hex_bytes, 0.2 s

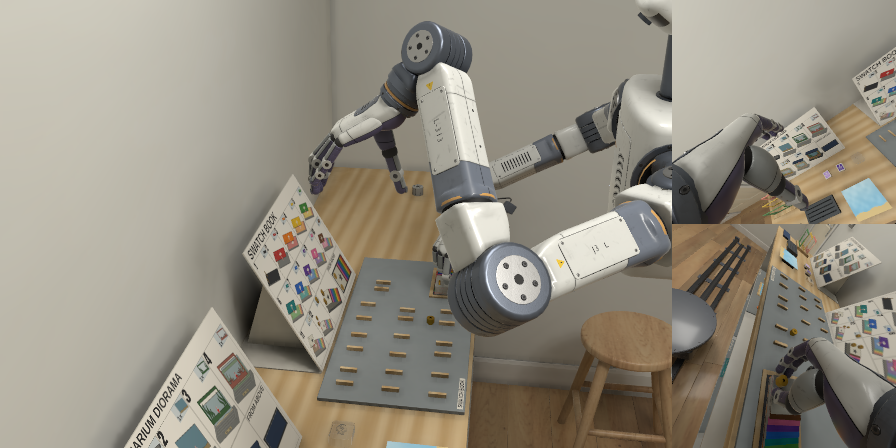R 265 968 1747, 0 100 0, -50 0 -87, 22, tips 15 29 124, 24 65 125, 6 65 125, -9 40 65, -21 39 59. L 26 466 1132, 0 100 0, 98 0 -19, 96, tips 15 12 123, 21 -106 124, 4 -106 125, -13 -107 122, -28 -104 102. Base. Camera 1015, -1 42 91, 100 2 0

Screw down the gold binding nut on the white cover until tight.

7FC7F47F98067FB3A7C66800800800800800800800800800800800800800800800800800800800800800000800800800800800800800800800800800800800800800800800800
